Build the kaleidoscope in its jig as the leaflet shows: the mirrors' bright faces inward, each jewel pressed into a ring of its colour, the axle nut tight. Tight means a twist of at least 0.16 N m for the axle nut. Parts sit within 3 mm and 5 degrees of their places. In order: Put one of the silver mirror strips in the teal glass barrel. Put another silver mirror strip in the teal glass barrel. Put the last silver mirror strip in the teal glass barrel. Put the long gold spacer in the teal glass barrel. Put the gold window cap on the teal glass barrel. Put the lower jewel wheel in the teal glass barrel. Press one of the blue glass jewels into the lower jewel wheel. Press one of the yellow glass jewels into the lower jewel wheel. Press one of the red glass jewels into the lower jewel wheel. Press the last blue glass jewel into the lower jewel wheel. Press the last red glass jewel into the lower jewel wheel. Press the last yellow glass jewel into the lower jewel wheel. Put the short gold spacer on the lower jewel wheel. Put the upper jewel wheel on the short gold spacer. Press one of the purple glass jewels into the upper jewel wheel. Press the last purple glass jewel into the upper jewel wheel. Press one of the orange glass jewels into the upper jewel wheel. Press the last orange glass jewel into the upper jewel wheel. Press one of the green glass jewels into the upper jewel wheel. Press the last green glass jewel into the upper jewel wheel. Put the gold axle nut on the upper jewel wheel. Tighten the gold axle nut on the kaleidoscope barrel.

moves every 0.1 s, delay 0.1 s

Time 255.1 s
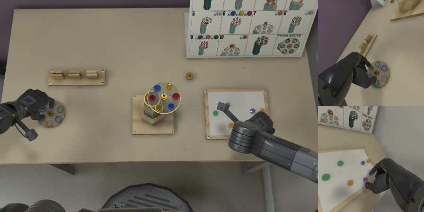C573 R578763314501600500580499560014t515527624i515567626m506544574r490540566l479539559e614681254 L408764326498600499444498417014t515473624i515433625m506457574r490460566l478461560e357706240

hold
hold
L502499500
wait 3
Le500496501
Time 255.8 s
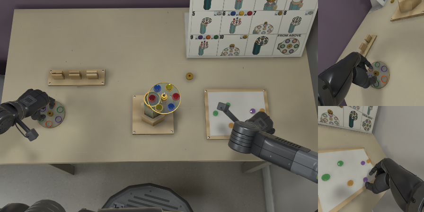C573 R578763314501600500580499560014t515527624i515567626m506544574r490540566l479539559e614681254 L408764326499600499444498417014t515473624i515433625m506457574r490460566l478461560e357706240

L501501500
L501503500e499492503
L501506500
L502504501
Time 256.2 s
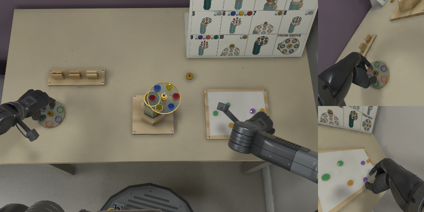C573 R578763313501600500580499560014t515527624i515567626m506544574r490540566l479539559e614681254 L408765326498600499444498417014t515473624i515433625m506457574r490460566l478461560e357704241

L501504501
L501505499
L501504499
L501503499
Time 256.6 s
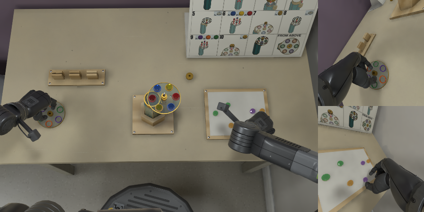C573 R578763314501600500580499560014t515527624i515567626m506544574r490540566l479539559e614681254 L409767326499600499444498417014t515473624i515433625m506457574r490460566l478461560e357703242

Le500496501
Re501501500 L500501500
L500500500e499494502
Re501504499
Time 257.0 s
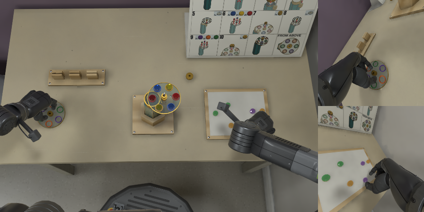C573 R578763313501600500580499560014t515527624i515567626m506544574r490540566l479539559e614680254 L409769326498600499444498417014t515473624i515433625m506457574r490460566l478461560e357703243

R501500501500500500500 L501500500e500503500
Re500504502
R501502499 Le501509497
hold
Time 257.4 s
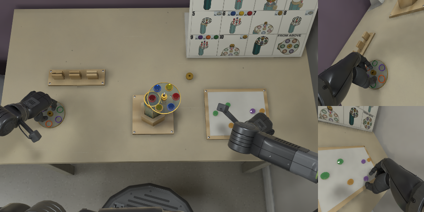C573 R579764313501600499580499560014t515527624i515567626m506544574r490540566l479539559e614683254 L409769326498600499444499417014t515474624i515433625m506457574r490460566l478461560e357703243

hold
L501499499
Lt500499500
Lt500496500i500504500
hold
